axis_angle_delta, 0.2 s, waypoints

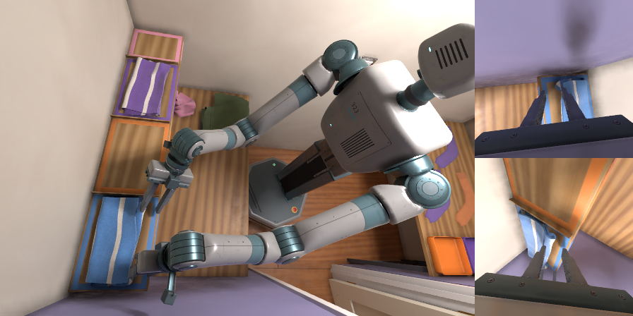R 821 -8 432, 62 42 -66, -78 32 -53, 41. L 892 163 434, 57 5 -82, 79 -32 53, 41. Base. Camera 724 138 1202, -28 -26 -92, -92 36 17

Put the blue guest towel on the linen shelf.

right position: -1.3 0.2 1.0; rotation: -0.30 -0.95 0.10 4.7; gripper: 3.8
left position: -1.4 0.4 0.9; rotation: -0.34 -0.93 0.11 4.7; gripper: 4.0
